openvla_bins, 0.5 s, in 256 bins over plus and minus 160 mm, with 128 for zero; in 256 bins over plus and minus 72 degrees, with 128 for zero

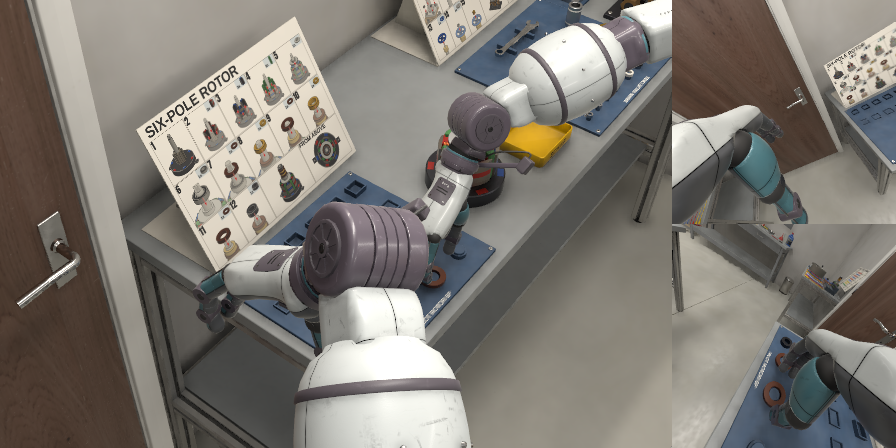R 172 60 1595, 0 70 72, -66 54 -53, 59, tips 21 18 153, 33 98 154, 9 98 155. L -64 123 1004, 0 70 72, 86 37 -36, 119, tips 21 14 152, 30 -130 154, 6 -130 154. Camera 1242, 0 -70 -72

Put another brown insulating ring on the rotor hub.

127 142 142 128 128 128 115 128 131 128 128 126 128 128 125 128 128 128 128 128 128 128 255 128 128 128 128 128 128 128 128 128
